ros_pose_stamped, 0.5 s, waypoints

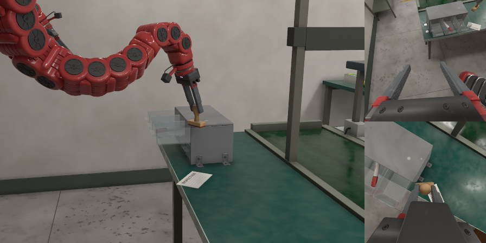R 662 -369 981, 32 -13 -94, -35 -94 1, 30. L 684 280 1126, 40 -49 -77, -78 -63 -1, 80. Camera -452 -1054 1265, 81 54 -24, 56 -83 0
right_pose: {position: {x: 0.6621, y: -0.3686, z: 0.9813}, orientation: {x: 0.969, y: -0.174, z: 0.172, w: 0.034}}
right_gripper: {position: 0.0301}
left_pose: {position: {x: 0.6842, y: 0.2801, z: 1.1265}, orientation: {x: 0.849, y: -0.407, z: 0.305, w: 0.143}}
left_gripper: {position: 0.0800}

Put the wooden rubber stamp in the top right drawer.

right_pose: {position: {x: 0.6931, y: -0.2472, z: 0.9856}, orientation: {x: 0.979, y: -0.111, z: 0.172, w: 0.020}}
right_gripper: {position: 0.0211}
left_pose: {position: {x: 0.6841, y: 0.2806, z: 1.1265}, orientation: {x: 0.849, y: -0.407, z: 0.305, w: 0.143}}
